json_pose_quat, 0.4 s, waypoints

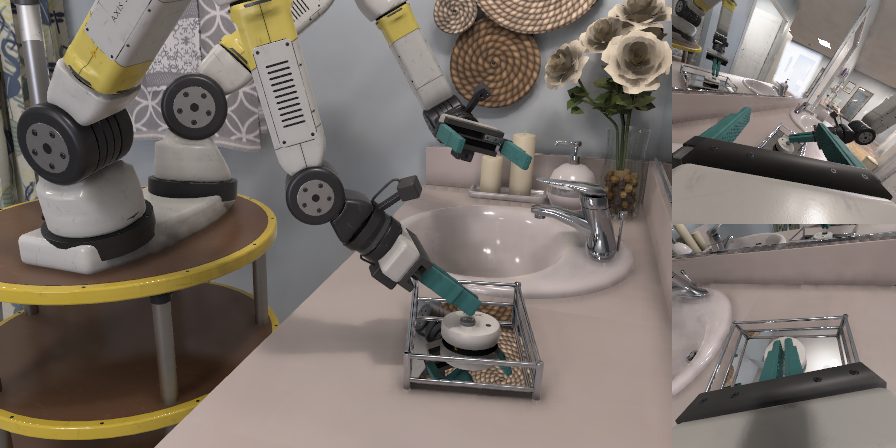R 656 -86 72, 71 34 -62, 43 -90 0, 6. L 639 178 224, 48 -87 -7, -83 -48 27, 110. Camera 780 -888 443, -35 88 -31, 93 36 0
{"right": {"position": [0.656, -0.086, 0.072], "rotation": [0.097, -0.877, -0.198, -0.427], "gripper": 0.006}, "left": {"position": [0.639, 0.178, 0.224], "rotation": [0.424, 0.675, -0.282, 0.535], "gripper": 0.110}}

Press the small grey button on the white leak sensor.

{"right": {"position": [0.657, -0.087, 0.067], "gripper": 0.000}, "left": {"position": [0.640, 0.178, 0.224], "rotation": [0.423, 0.675, -0.282, 0.535]}}
